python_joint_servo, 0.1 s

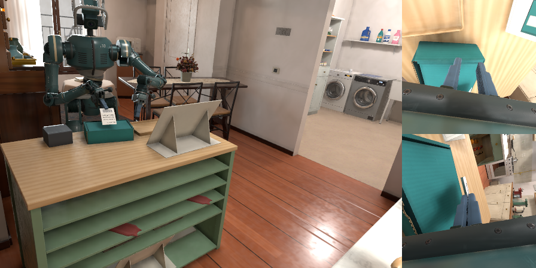R joints 12 7 -47 116 -24 -65 134, 482 8 168, 89 22 -41, 42 0 91, 0. L joints 48 39 -49 97 59 -80 -52, 532 175 135, 29 -25 -92, 95 -3 31, 28. Torso joints 454. Base. Camera 2098 -286 663, -81 47 -36, 47 88 10
right.servo_j([0.215, 0.126, -0.819, 2.018, -0.422, -1.127, 2.346])
right.gripper.move(0.000)
left.servo_j([0.830, 0.686, -0.858, 1.695, 1.024, -1.404, -0.903])
left.gripper.move(0.028)
torso.move(0.454)
base.move(0.000, 0.000, 0.000)

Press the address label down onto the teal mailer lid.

right.servo_j([0.200, 0.129, -0.820, 1.999, -0.436, -1.098, 2.359])
left.servo_j([0.841, 0.663, -0.860, 1.668, 1.031, -1.412, -0.901])
